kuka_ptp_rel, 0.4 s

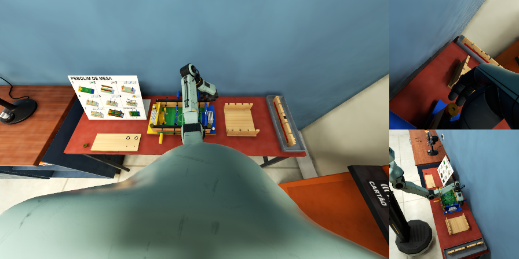R joints -14 38 71 -39 -107 81, 716 29 107, 0 0 -100, 17 -99 0, 41, tips 20 27 149, 31 88 149, 8 87 149, -13 48 78. Torso joints 666. Base. Head 10 62. Camera 94 11 807, 46 8 -88, 17 -99 0

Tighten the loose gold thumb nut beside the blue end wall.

PTP_REL {A1 3.03, A2 -9.35, A3 16.40, A4 8.75, A5 13.76, A6 -32.19}
GRIP(39.3)
SET_ring({ring_x 0.0, ring_y -0.2, ring_z 1.1})
